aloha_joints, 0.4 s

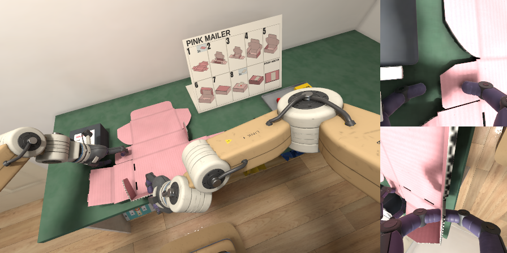R joints 67 7 -100 102 -43 -45 -26, 348 66 72, 36 48 -80, -91 -2 -42, 0, tips 0 -10 130, 0 4 131. L joints 67 15 -77 38 -58 -3 -164, 537 174 16, 19 -34 -92, -1 -94 34, 49, tips 0 33 131, 0 -32 132. Torso joints 554. Base. Camera 179 -48 610, 55 -12 -83, -31 -95 -7
[1.166, 0.257, -1.339, 0.658, -1.018, -0.057, -2.863, 0.39, 0.000, 0.033, 0.131, 0.000, -0.032, 0.132, 1.176, 0.118, -1.744, 1.773, -0.754, -0.784, -0.452, 0.00, 0.000, -0.010, 0.130, 0.000, 0.004, 0.131, 0.554, 0.000, 0.000, 0.000]

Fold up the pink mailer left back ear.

[1.164, 0.249, -1.337, 0.659, -1.017, -0.059, -2.855, 0.39, 0.000, 0.034, 0.132, 0.000, -0.032, 0.132, 1.177, 0.118, -1.745, 1.774, -0.755, -0.786, -0.452, 0.00, 0.000, 0.006, 0.120, 0.000, -0.020, 0.110, 0.554, 0.000, 0.000, 0.000]
